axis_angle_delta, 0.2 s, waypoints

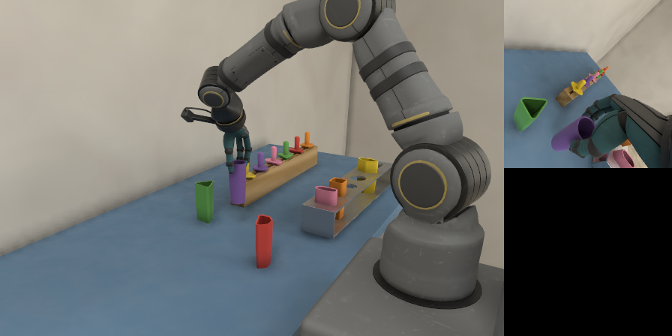R 509 -173 153, 1 0 -100, 10 -99 0, 37, tips 13 14 105, 20 63 105, 6 63 105. Base. Camera -25 620 452, 50 -81 -30, -85 -53 1

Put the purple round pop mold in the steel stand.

position: -5.8 -10.0 1.3; rotation: -0.13 0.28 -0.95 1.2; gripper: 3.5; thumb: 0.0 0.3 0.0; index: 0.0 0.0 0.0; middle: 0.0 -0.2 0.0
base: 0.1 0.0 0.0
